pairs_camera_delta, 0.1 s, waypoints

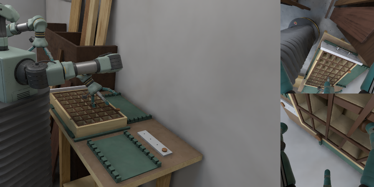R -206 59 1477, 62 77 16, -22 -2 98, 142, tips 0 -95 138, 81 47 139, -82 48 139. L -661 -225 1608, -10 93 36, 0 -37 93, 142, tips 0 109 127, 95 -55 129, -95 -55 129. Base. Camera 715, 11 -92 -37

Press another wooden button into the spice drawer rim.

R: position x=+2 y=-1 z=-1 rotation rx=-0.1 ry=+0.3 rz=-0.4 thumb thumb_x=+0 thumb_y=+0 thumb_z=+0 index index_x=-9 index_y=-3 index_z=+5 middle middle_x=+1 middle_y=+0 middle_z=+0 | L: position x=+0 y=+0 z=+0 rotation rx=+0.4 ry=-0.8 rz=-0.1 thumb thumb_x=+0 thumb_y=+0 thumb_z=+0 index index_x=+1 index_y=-1 index_z=-1 middle middle_x=-1 middle_y=-1 middle_z=-1 | base forward=+0 left=+0 turn_left=+0.0
